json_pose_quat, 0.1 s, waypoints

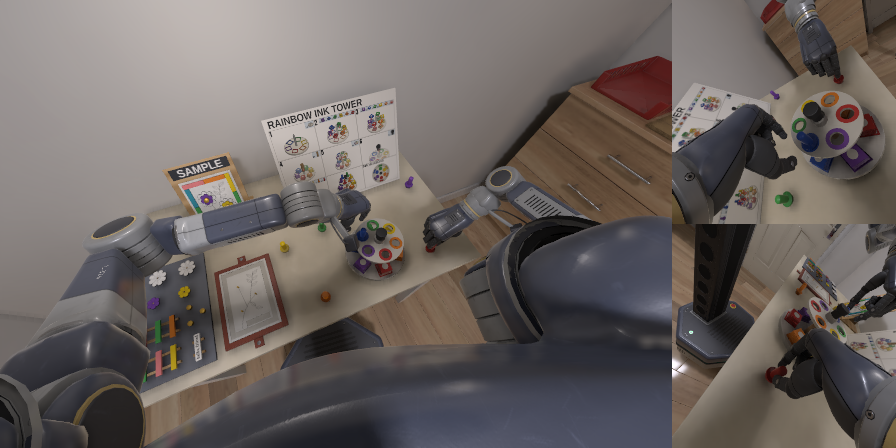R 290 -375 45, -1 6 -100, -12 99 6, 4, tips 15 32 125, 16 57 126, 7 44 71, -10 40 63, -21 40 57. L 376 -150 133, 6 -9 -99, -40 91 -10, 18, tips 15 -24 125, 15 -71 126, 6 -43 72, -10 -41 65, -21 -39 59. Base. Head -15 60. Camera 96 -21 656, 48 -13 -87, -26 -96 0
{"right": {"position": [0.290, -0.375, 0.045], "rotation": [0.004, 0.059, -0.998, -0.030], "gripper": 0.004, "thumb": [0.015, 0.032, 0.125], "index": [0.016, 0.057, 0.126], "middle": [0.007, 0.044, 0.071], "ring": [-0.010, 0.040, 0.063], "little": [-0.021, 0.040, 0.057]}, "left": {"position": [0.376, -0.150, 0.133], "rotation": [0.020, -0.207, 0.977, -0.049], "gripper": 0.018, "thumb": [0.015, -0.024, 0.125], "index": [0.015, -0.071, 0.126], "middle": [0.006, -0.043, 0.072], "ring": [-0.010, -0.041, 0.065], "little": [-0.021, -0.039, 0.059]}, "base": [0.000, 0.000, 0.000], "head": [-0.268, 1.047]}

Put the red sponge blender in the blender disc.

{"right": {"position": [0.290, -0.375, 0.052], "rotation": [0.004, 0.060, -0.998, -0.029], "gripper": 0.000, "thumb": [0.016, 0.043, 0.121], "index": [0.018, 0.046, 0.122], "middle": [0.007, 0.044, 0.069], "ring": [-0.010, 0.040, 0.060], "little": [-0.021, 0.040, 0.055]}, "left": {"position": [0.397, -0.132, 0.123], "rotation": [0.015, -0.168, 0.985, -0.043], "thumb": [0.015, -0.023, 0.125], "index": [0.015, -0.070, 0.126], "middle": [0.006, -0.044, 0.071]}, "head": [-0.254, 1.034]}
